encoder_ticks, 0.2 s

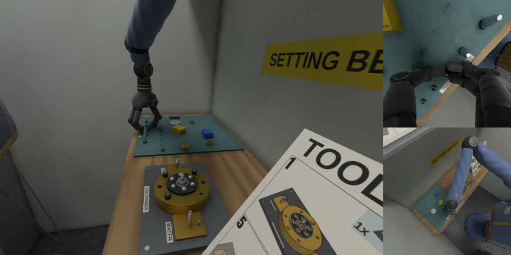R joints 114 10 -116 116 -61 12 1, 604 82 19, 0 0 -100, -98 -22 0, 6, tips 0 -17 159, 15 10 160, -15 14 161. Torso joints 618. Camera 394 -649 328, 49 79 -37, 86 -51 5
3342,2164,727,3367,1356,2183,2058,6,0,-17,159,15,10,160,-15,14,161,618

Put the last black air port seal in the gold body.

3342,2164,727,3366,1355,2183,2057,2,0,-13,157,15,10,159,-15,11,160,618
